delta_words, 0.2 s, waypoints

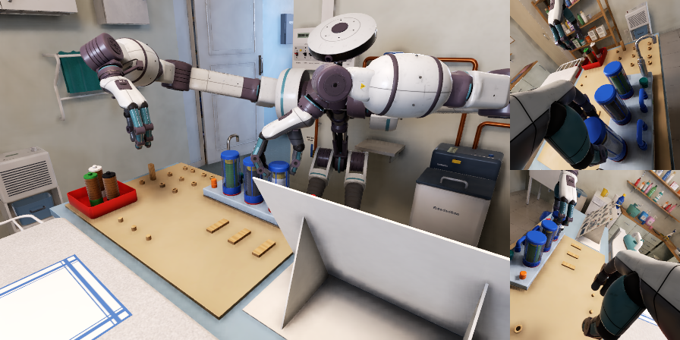R -329 247 844, 0 100 0, 63 0 -77, 55, tips 21 21 153, 30 96 155, 6 95 155. L 57 317 770, 0 100 -1, 100 0 -4, 47, tips 22 -24 153, 30 -92 154, 5 -91 154. Base. Camera 479, -1 38 92, 100 2 0

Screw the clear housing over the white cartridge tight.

R down 1 open 1t500499500m500500500 L left 1 near 2 tipaway 0 close 15t498472493i499518497m500508498 B500500500
